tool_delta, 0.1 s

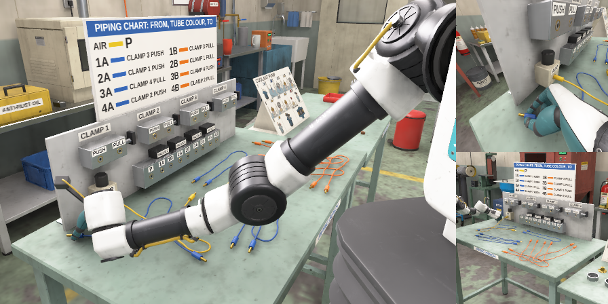R -362 513 720, -64 77 8, 14 1 99, 1, tips 15 34 124, 16 56 126, 7 45 63, -10 42 56, -22 42 51. Base. Camera 528, 0 38 92, 100 -1 0

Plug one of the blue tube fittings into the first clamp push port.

R503500497500500500499t500505499i500495498m500500502r499500502l500499502 B500500500
